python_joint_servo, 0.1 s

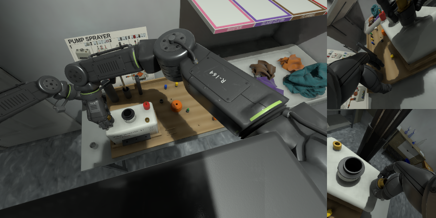R joints 86 -12 -107 63 124 -81 -107, 390 140 194, 12 -1 -99, -99 8 -12, 31, tips 13 17 105, 20 60 105, 5 61 105, -8 34 55, -18 33 50. L joints 73 52 -98 85 117 -45 -65, 514 208 131, 0 0 -100, -18 98 0, 49, tips 12 -8 104, 20 -69 105, 5 -70 105, -8 -34 55, -18 -33 50. Torso joints 851. Base. Head -15 61. Camera 118 -15 683, 46 -13 -88, -26 -97 0
right.servo_j([1.500, -0.214, -1.869, 1.099, 2.158, -1.414, -1.861])
right.gripper.move(0.031)
right.move_thumb(0.013, 0.017, 0.105)
right.move_index(0.020, 0.060, 0.105)
right.move_middle(0.005, 0.061, 0.105)
right.move_ring(-0.008, 0.034, 0.055)
right.move_little(-0.018, 0.033, 0.050)
left.servo_j([1.269, 0.912, -1.710, 1.481, 2.043, -0.792, -1.143])
left.gripper.move(0.049)
left.move_thumb(0.012, -0.008, 0.104)
left.move_index(0.020, -0.069, 0.105)
left.move_middle(0.005, -0.070, 0.105)
left.move_ring(-0.008, -0.034, 0.055)
left.move_little(-0.018, -0.033, 0.050)
torso.move(0.851)
base.move(0.000, 0.000, 0.000)
head.move(-0.264, 1.068)

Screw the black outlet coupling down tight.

right.servo_j([1.499, -0.215, -1.869, 1.098, 2.158, -1.414, -1.862])
right.gripper.move(0.013)
right.move_thumb(0.014, 0.034, 0.101)
right.move_index(0.019, 0.052, 0.104)
right.move_middle(0.005, 0.052, 0.102)
right.move_ring(-0.008, 0.034, 0.053)
right.move_little(-0.018, 0.033, 0.048)
left.move_index(0.020, -0.070, 0.105)
left.move_ring(-0.009, -0.034, 0.055)
left.move_little(-0.017, -0.033, 0.049)
